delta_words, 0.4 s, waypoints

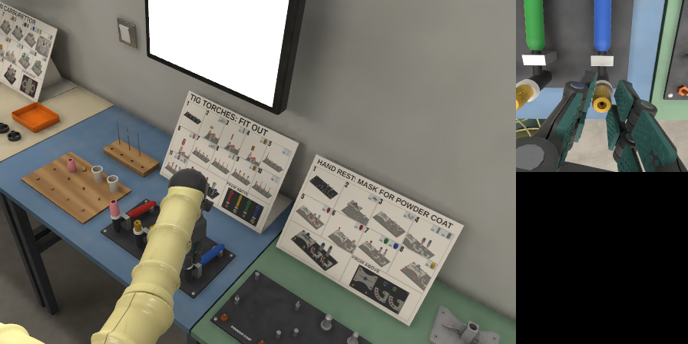R -88 909 728, 0 100 -1, 63 0 -78, 23. Base. Camera 1026, 6 64 76, 100 -10 0

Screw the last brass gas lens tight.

R left 1 up 1 ccw 28 B500500500
